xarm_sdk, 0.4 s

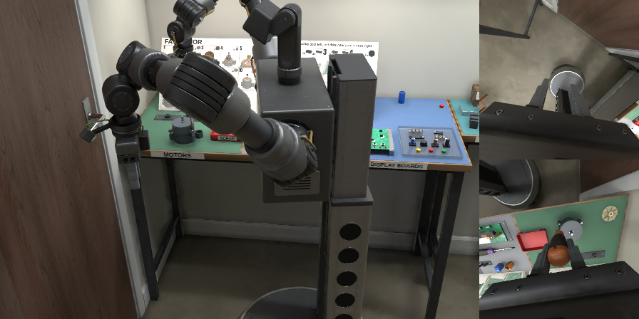R 368 -420 221, 0 0 -100, 100 -9 0, 31. L 428 280 303, 0 0 -100, 13 -99 0, 39. Base. Camera 165 1321 962, 2 -86 -51, -100 1 -4
right.set_servo_cartesian([368.2, -420.2, 221.4, -179.9, 0.0, 84.7])
right.set_gripper_position(240)
left.set_servo_cartesian([427.7, 280.3, 302.6, 179.8, 0.1, 7.3])
left.set_gripper_position(302)
base.move(0.0, 0.0, 0.0)

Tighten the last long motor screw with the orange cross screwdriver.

right.set_servo_cartesian([368.7, -421.1, 219.2, -180.0, 0.1, 32.4])
right.set_gripper_position(167)
left.set_servo_cartesian([428.2, 280.0, 302.5, 179.8, 0.1, 7.3])
base.move(0.0, 0.1, 0.0)
